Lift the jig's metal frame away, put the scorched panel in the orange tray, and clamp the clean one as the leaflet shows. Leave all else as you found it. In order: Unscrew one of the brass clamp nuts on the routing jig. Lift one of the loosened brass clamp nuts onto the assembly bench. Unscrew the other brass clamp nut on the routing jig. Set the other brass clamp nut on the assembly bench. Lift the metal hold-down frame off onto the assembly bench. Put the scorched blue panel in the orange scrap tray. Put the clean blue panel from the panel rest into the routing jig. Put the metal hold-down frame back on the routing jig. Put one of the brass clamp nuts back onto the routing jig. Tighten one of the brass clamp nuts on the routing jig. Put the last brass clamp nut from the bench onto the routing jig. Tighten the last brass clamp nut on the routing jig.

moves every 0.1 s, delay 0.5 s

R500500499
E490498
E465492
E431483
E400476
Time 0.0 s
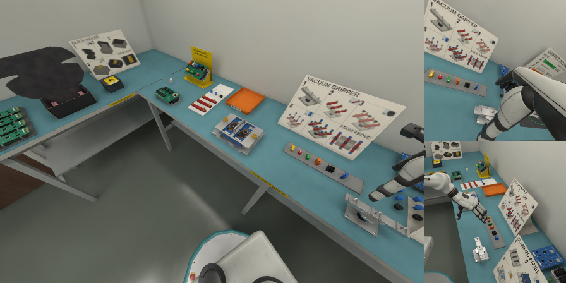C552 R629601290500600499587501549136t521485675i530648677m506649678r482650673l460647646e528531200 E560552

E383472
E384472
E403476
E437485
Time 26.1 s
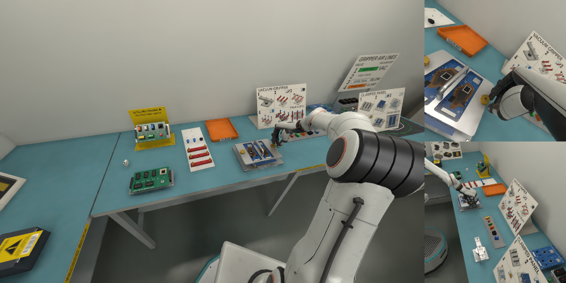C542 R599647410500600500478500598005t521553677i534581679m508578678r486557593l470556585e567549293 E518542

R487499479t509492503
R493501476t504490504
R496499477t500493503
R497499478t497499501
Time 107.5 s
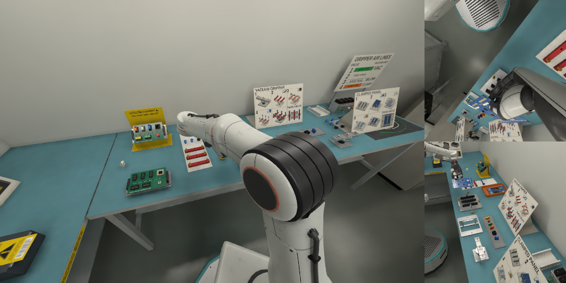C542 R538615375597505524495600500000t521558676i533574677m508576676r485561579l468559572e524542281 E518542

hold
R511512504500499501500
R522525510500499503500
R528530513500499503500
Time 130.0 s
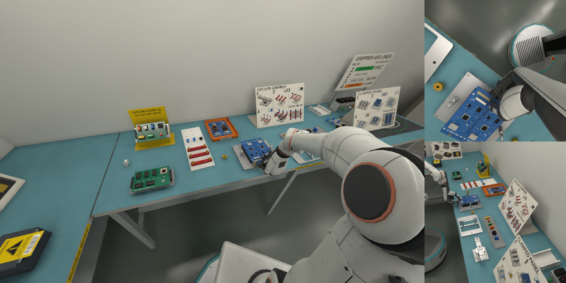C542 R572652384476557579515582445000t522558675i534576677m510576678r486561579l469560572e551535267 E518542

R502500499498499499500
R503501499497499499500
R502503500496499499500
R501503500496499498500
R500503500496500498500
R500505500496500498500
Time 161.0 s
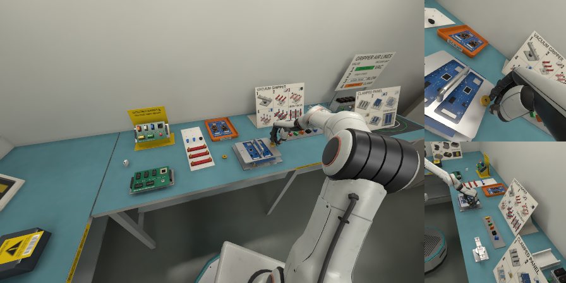C542 R601647410500600500477500597008t517551677i534583679m509579678r486557594l470556584e568549293 E518542

R478499492i502503501
R478500496i502504501
R475501498i501503501
R476502504m501508505
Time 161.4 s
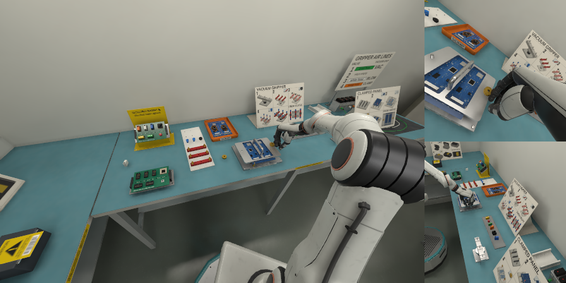C542 R600647402500600500477500597001t521554677i532573676m509579678r486557594l470556584e566545287 E518542

R481503512i499501500m502511506
R489503517m502512507
R497503521m502515507
R503502521m501512505
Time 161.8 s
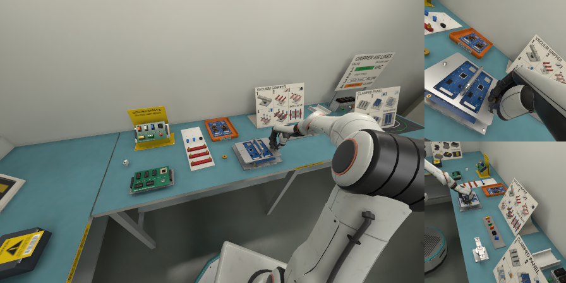C542 R591647401501600500477500597000t521554677i534577678m508571674r486557594l470556584e562542284 E518542

R504499520m500503500
R507499518m499500499
R512499515m499498499
R518499510m499496498
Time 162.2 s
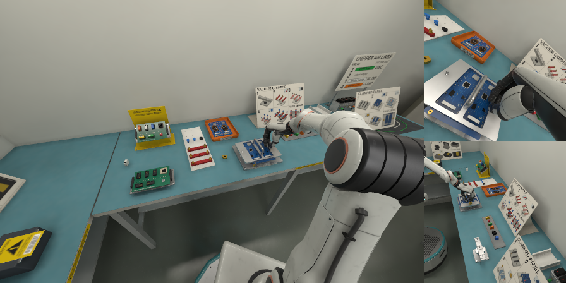C542 R586647407501600499477501597004t521554677i533578678m510581680r486557594l470556584e562544288 E518542

R523499503t492499499m500496498
R523499494t491495500
R520500486t492491502m500498500
R516500482t495488503
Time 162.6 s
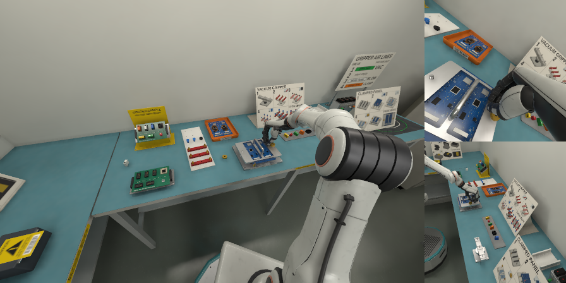C542 R589647415500600499477501597004t528555677i533578678m509583679r486557594l470556584e564549295 E518542

R514499481t499491502
R510499486t503499501
R505500492t504502500
Rt504504500i500495499
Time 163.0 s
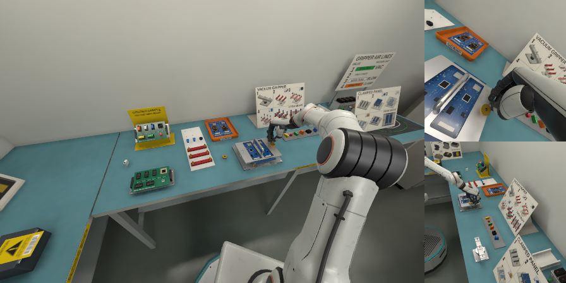C542 R597647414500600499477501597000t518558675i533579678m509580678r486557594l470556584e567551295 E518542

hold
Ri500495499
R498500497i499495498
R499500490i499495498
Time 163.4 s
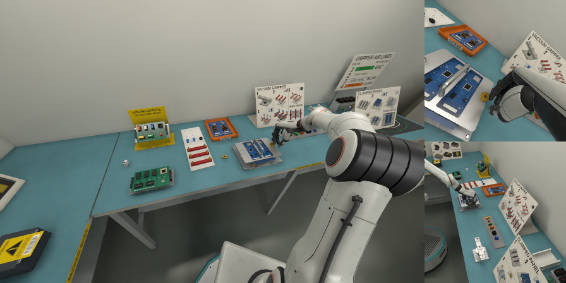C542 R602647409500600500477500597007t520552677i534582679m509579678r486557594l470556584e568549292 E518542

R499499482i499495498
R493498481
R484499483
R480499488
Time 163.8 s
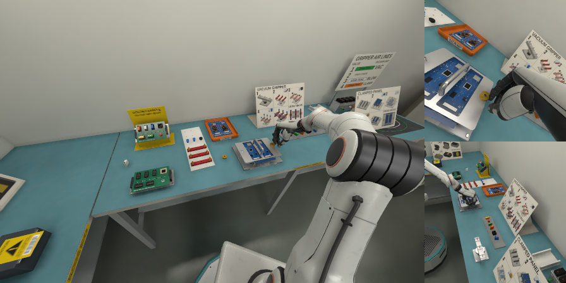C542 R602647409500600500477500597004t521554677i534580679m509579678r486557594l470556584e568549292 E518542

R479499493i501503501
R478500496i501503502
R477501498i500503502
R479502504i500502501m501507503
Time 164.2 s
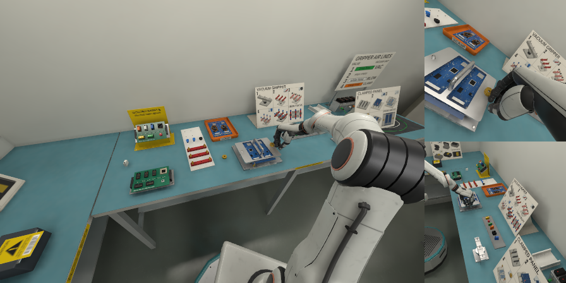C542 R599647402500600500477500597000t521554677i533573676m509579678r486557594l470556584e566545287 E518542

R482502511m501510505
R489503516m501511505
R497502520m501513506
R504502521m501511505
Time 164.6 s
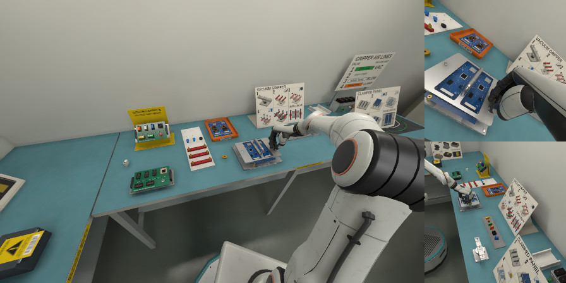C542 R591647401501600500477500597000t521554677i534577678m508572675r486557594l470556584e562542284 E518542

R506499520
R507498517m500497499
R510499515m499496498
R517499511t496500499m499495497
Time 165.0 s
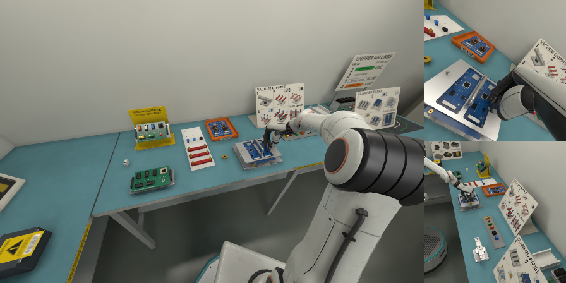C542 R586647407501600499477501597004t521554677i534578678m509581679r486557594l470556584e562544288 E518542

R522499505t492500499
R523498495t490495500
R521500486t491491502m500499500
R518500481t494487504
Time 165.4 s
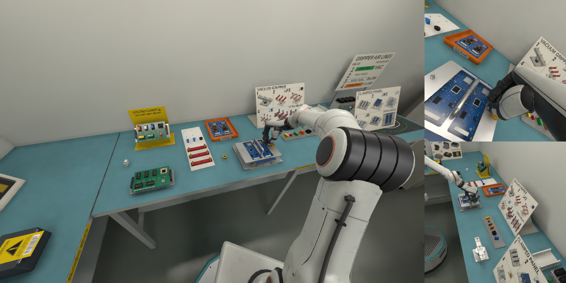C542 R588647415500600499477501597004t528555677i534578678m509582679r486557594l470556584e564549294 E518542

R515500481t498488503
R511499482t502497501i500499499
R507499480t504502500i499495498
R498500478i499492497
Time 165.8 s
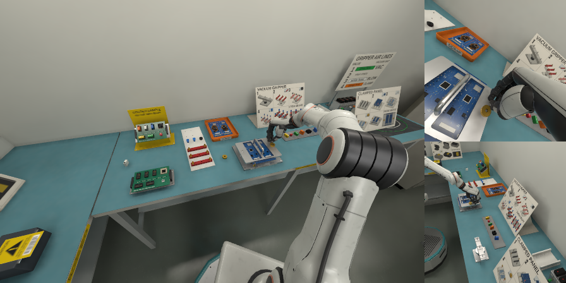C542 R597647414500600500477501597000t518561674i534579679m509579678r486557594l470556584e567550295 E518542

R489500480t503503500i499494498
R480501485
R479500491
R479500494i501502501
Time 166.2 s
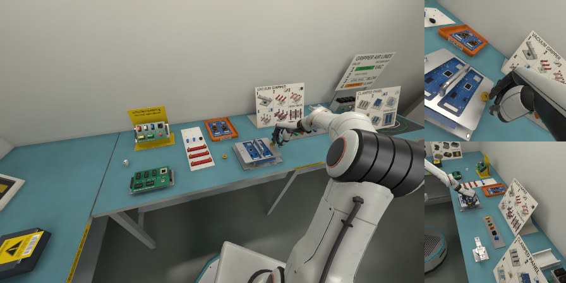C542 R602647407501600500477500597008t519551677i534582679m509579678r486557594l470556584e568548290 E518542

R477500496i501502501
R477501501i501502501m501506503
R480502507m501508504
R487502514m501510505
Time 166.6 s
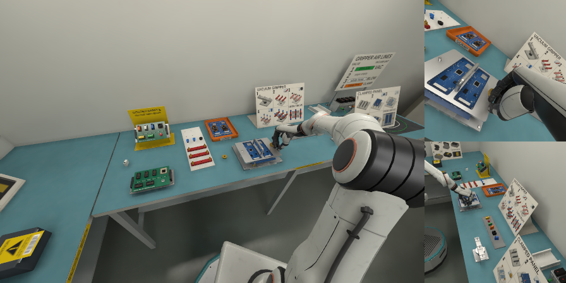C542 R596647401501600500477500597001t521554677i533575677m508577677r486557594l470556584e564544285 E518542

R493501519i500501500m501511505
R501501521m501512505
R506502521m501509504
R507500520m499500500
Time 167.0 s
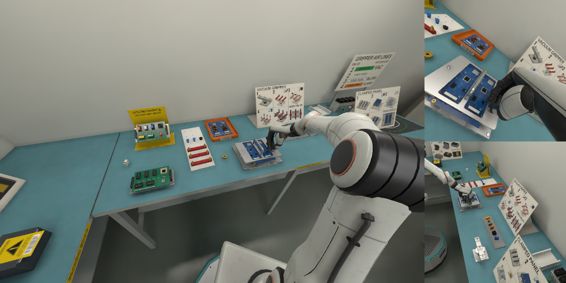C542 R588647402501600500477500597000t521554677i534578678m508572675r486557594l470556584e561542284 E518542

R509499518m500497499
R515499513t497500499m500496498
R521499507t493501499m500496498
R523498498t490498500m500498499
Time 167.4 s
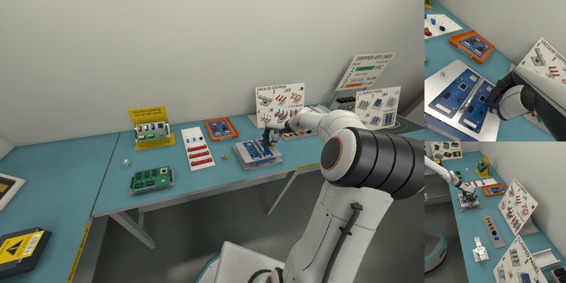C542 R587648410500600499477501597006t522554677i534578678m510583680r486557594l470556584e563546291 E518542

R522500490t490493502
R519501485t492488503
R517500482t496487503
R516499484t500495501
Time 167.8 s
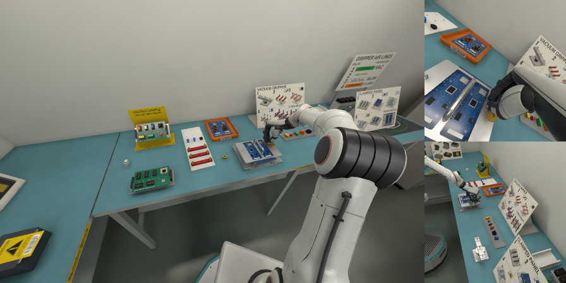C542 R592647416500600499477501597000t527560675i534579678m509579678r486557594l470556584e566551296 E518542

R516499487t504498500i499501500m500502500
R511499491t505495500i499506499m500508500
Rt503490500i500513500m500513500
R495499499t501485500i500517500m500517500
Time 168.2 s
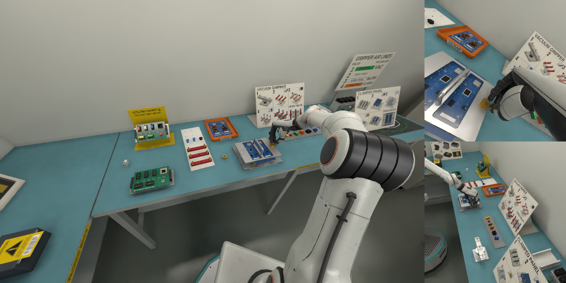C542 R600648412500600500477500597005t517553677i534580678m509579678r486557594l470556584e568550294 E518542

R489499500t500485500i500515500m500515500
R483499500i500509500
R480499499
R480499499
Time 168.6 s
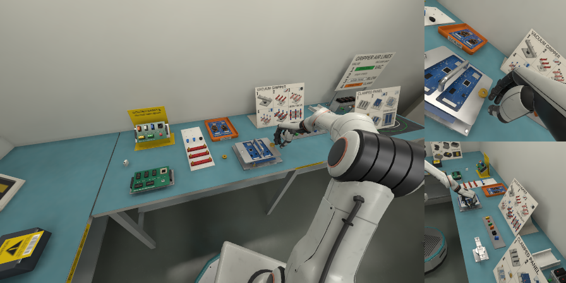C542 R604648408500600500477500597018t521547677i533586678m509586678r486557594l470556584e569549292 E518542

R484499499
R491499499
R497499499
hold
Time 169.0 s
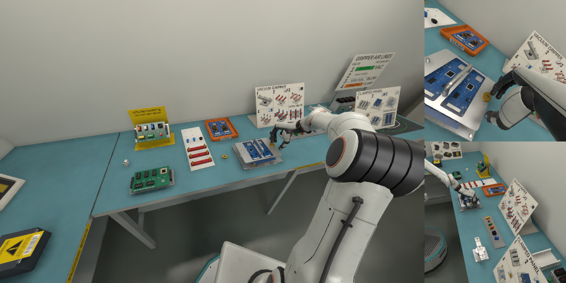C542 R598648408500600499477501597047t521532677i534601678m509601678r486557594l470556584e567548291 E518542

hold
R501499499500485500500
R500499499500470500500
R501500500500464500500
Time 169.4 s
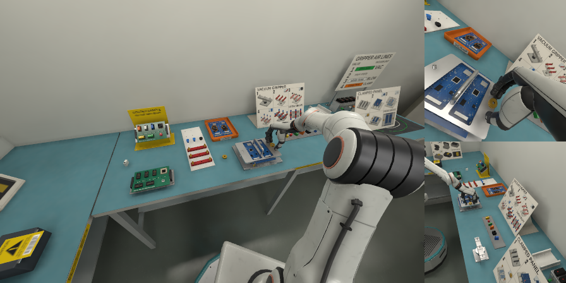C542 R593648408501600499477501597048t521532677i534601678m509601678r486557594l470556584e565547290 E518542

R500499500500461500500
R500499499499460501500
R500500499499462501500
R500501499499465501500
R500500499498470501500
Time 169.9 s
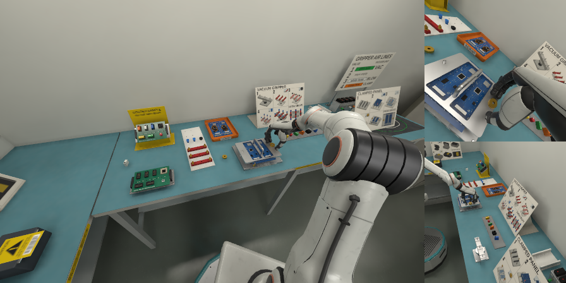C542 R593648409502600500450501587048t521532677i534601678m509601678r486557594l470556584e570552297 E518542

R500500499498477501500
R499500499498481501500
R499500499498482500500
R499501499498488500500
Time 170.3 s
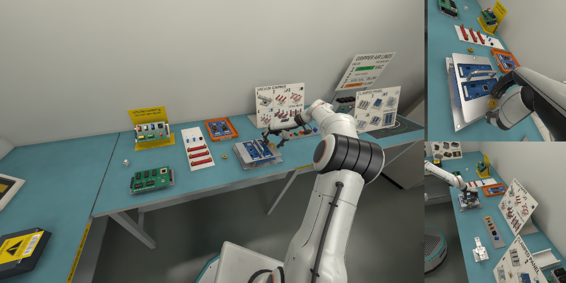C542 R594647410502600502410501544048t521532677i534601678m509601678r486557594l470556584e577568310 E518542

hold
hold
Rt500503500i500499500m500499500
Rt500507500i500495500m500496500
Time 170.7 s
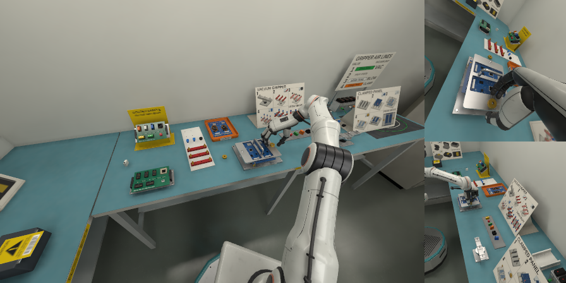C542 R594647410501600502400501510048t521532677i534601678m509601678r486557594l470556584e580586319 E518542

hold
Rt500505500i500495500m500496500
Rt500504500i500495500m500496500
Rt500504500i500495500m500496500
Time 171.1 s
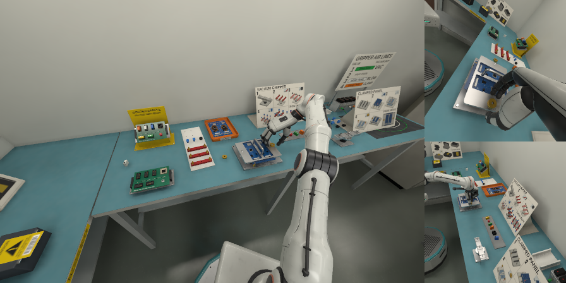C542 R593647410501600501400501503048t521532677i534601678m509601678r486557594l470556584e581591321 E518542

Rt500504500i500495500m500496500
Rt500504500i500495500m500496500
Rt500501500i500495500m500496500
Rt500499500i500495500m500496500
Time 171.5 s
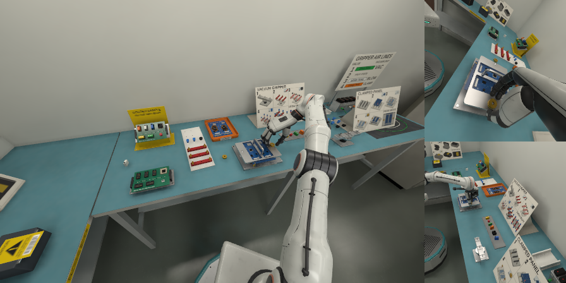C542 R593648410501600500400501503036t521539677i534595678m509596678r486557594l470556584e581591321 E518542

Ri500495500m500496501
Ri500500499m500496501
Ri500501500m500495500
Rt500503499i499498499m500498499
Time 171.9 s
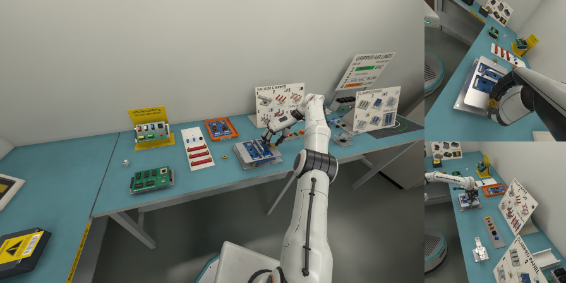C542 R593648410501600500400501503026t521543677i534589678m509591678r486557594l470556584e581591321 E518542

Rt501508498i499494499m499497498r500500498l500500499
Rt501511497i499493498m499495497r500500496l501500496
Rt501512497i499493498m499494497r500500496
Rr500500496l501501496
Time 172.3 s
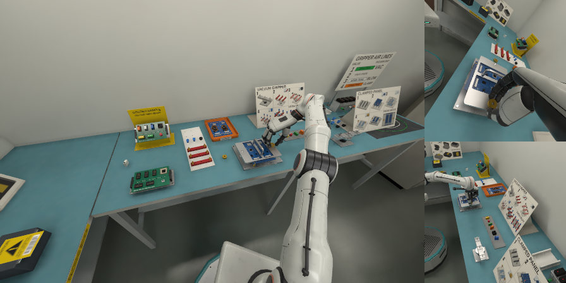C542 R593648410501600500400501503024t521541677i534586678m509587679r486557594l470556584e581591321 E518542

Rr500500496l501501496
Rr500500496
R500499498501505500500r500501496l500501497
R500499498501513500500r500501496l500501497
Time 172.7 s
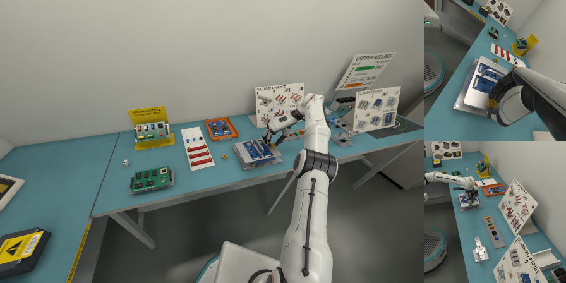C542 R593648410501600500400501503021t521543676i534585678m509586678r486557591l470556582e581591321 E518542

R500498499500518500500t501512497i499493498m500494498r500501496l500501497
R500498499501522500500t502514497i499492498m500493498r499501496l500501497
R500498498501528500500t502516496i498491498
R501498498501532500500r499502498l500501498
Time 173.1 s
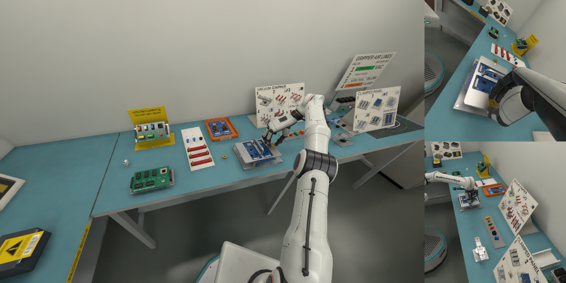C542 R593648410501600500400501504021t521543676i534585678m508586677r486557586l470557577e580588320 E518542

R501499499502536500500t503516496m500492497l500501499
R500499498502538499500r500502499
R500499498502540499500
R500499498502541499500
